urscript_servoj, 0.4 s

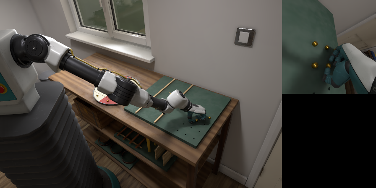R joints -30 57 49 21 -25 74, 87 -810 20, -18 -12 -98, 34 -94 5, 10, tips 18 29 107, 17 65 108, 7 43 74, -10 40 66, -22 39 60. Torso joints 460. Base. Camera -663 -584 814, 79 7 -60, 0 -99 -11
servoj([-0.5160, 0.9892, 0.8506, 0.3673, -0.4344, 1.2873])
rq_move(228)
set_thumb([0.018, 0.029, 0.107])
set_index([0.017, 0.065, 0.108])
set_middle([0.007, 0.043, 0.074])
set_ring([-0.010, 0.040, 0.066])
set_little([-0.022, 0.039, 0.060])
set_torso([0.460])
set_base([0.000, 0.000, 0.0000])

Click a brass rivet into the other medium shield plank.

servoj([-0.5105, 0.9871, 0.8463, 0.3656, -0.4341, 1.2838])
rq_move(248)
set_thumb([0.018, 0.034, 0.107])
set_index([0.019, 0.058, 0.108])
set_middle([0.007, 0.044, 0.073])
set_little([-0.021, 0.039, 0.060])
set_base([0.000, 0.000, 0.0002])
